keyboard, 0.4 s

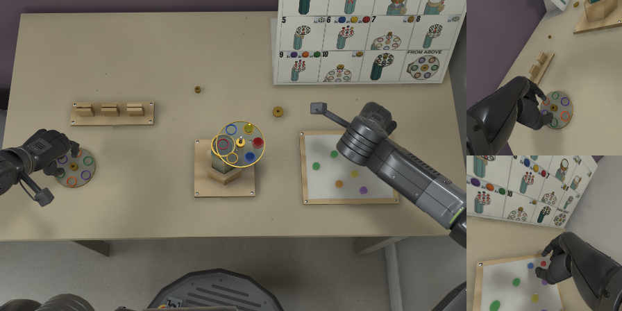R 286 1008 379, 1 100 -1, 60 0 80, 15, tips 15 26 124, 15 68 125, 6 44 74, -10 40 66, -21 39 60. L -369 1040 317, -1 100 0, -56 0 -83, 17, tips 14 -24 124, 15 -70 125, 7 -43 74, -10 -41 66, -22 -39 59. Base. Camera 1091, 1 95 31, 100 -1 0

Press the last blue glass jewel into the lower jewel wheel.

R> d3 f32 w1 L> x1
